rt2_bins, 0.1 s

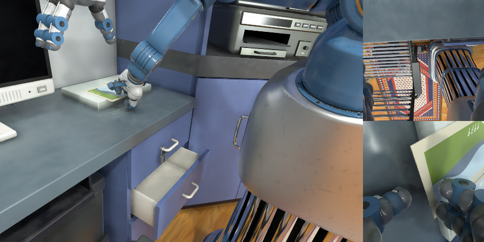R 630 17 830, 60 -22 -77, 73 -27 64, 27, tips 0 -25 115, 15 25 116, -16 25 116. L 502 271 1062, 0 0 -100, 0 -100 0, 115, tips 0 72 116, 15 -71 117, -15 -71 117. Camera 104 571 1125, 41 -79 -45, -86 -50 10

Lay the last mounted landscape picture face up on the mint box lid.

0 129 128 133 131 134 130 201 128 128 128 128 128 128 128 128 128 128 128 128 128 128 128 0 128 128 128 128 128 128 128 128 128
